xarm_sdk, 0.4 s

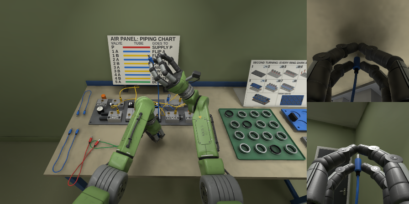R 578 -11 473, 19 69 70, 95 -31 5, 0, tips 19 -7 146, 18 6 146, -18 12 147, -18 -12 147. L 541 -14 33, 0 -21 -98, 70 70 -15, 0, tips 18 7 146, 18 -6 146, -18 -14 146, -18 11 146. Base. Head 0 46. Camera 115 -1 744, 70 0 -72, 0 -100 0
right.set_servo_cartesian([577.6, -11.4, 473.4, 4.5, -45.6, -111.3])
right.set_gripper_position(0)
right.move_thumb(18.6, -6.8, 146.0)
right.move_index(18.4, 5.8, 145.7)
right.move_middle(-18.4, 12.0, 146.9)
right.move_ring(-18.4, -12.3, 146.6)
left.set_servo_cartesian([541.4, -13.9, 33.2, -171.4, 8.4, 136.5])
left.set_gripper_position(0)
left.move_thumb(18.3, 6.5, 145.9)
left.move_index(18.4, -6.4, 146.0)
left.move_middle(-18.4, -14.2, 146.5)
left.move_ring(-18.4, 10.6, 146.5)
base.move(0.0, 0.0, 0.0)
head.move(0.0, 45.7)

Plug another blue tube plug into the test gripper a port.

right.move_thumb(18.6, -3.8, 144.8)
right.move_index(18.4, 1.0, 143.4)
right.move_middle(-18.4, 4.5, 143.9)
right.move_ring(-18.4, -4.4, 143.6)
left.set_servo_cartesian([541.5, -13.8, 33.1, -171.4, 8.4, 136.5])
left.move_thumb(18.3, 2.6, 144.1)
left.move_index(18.4, -0.7, 143.2)
left.move_middle(-18.4, -5.3, 143.5)
left.move_ring(-18.4, 1.9, 143.5)
